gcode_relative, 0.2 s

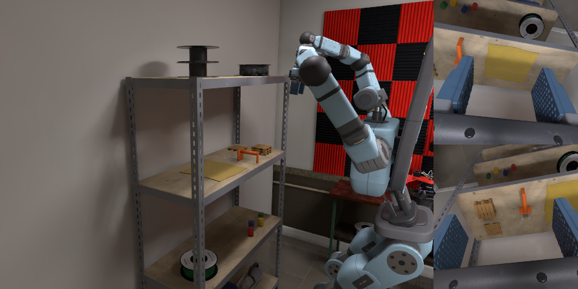R 428 -64 1607, 0 0 -100, 0 100 0, 94. L 394 147 1531, 14 0 -99, 0 100 0, 65. Camera -85 1550 1621, 53 -81 -23, -84 -55 0

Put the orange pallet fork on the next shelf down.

T2 G91 G1 X27.6 Y-14.9 Z-35.4 A0.3 B-2.5 C0.0 S65.0
